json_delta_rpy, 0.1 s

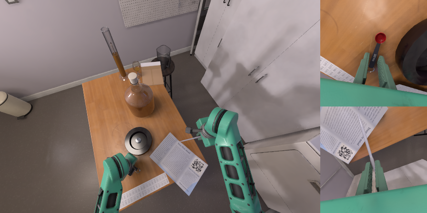R 330 -230 1086, 0 0 -100, 100 2 0, 10. L 275 146 966, -1 0 -100, 70 -71 0, 23. Base. Head -12 64. Camera 261 -13 1674, 43 -9 -90, -21 -98 0

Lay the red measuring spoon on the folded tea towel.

{"right": {"grip": 0.07}, "left": {"position": {"x": 0.2, "y": 0.0, "z": -1.4}}}
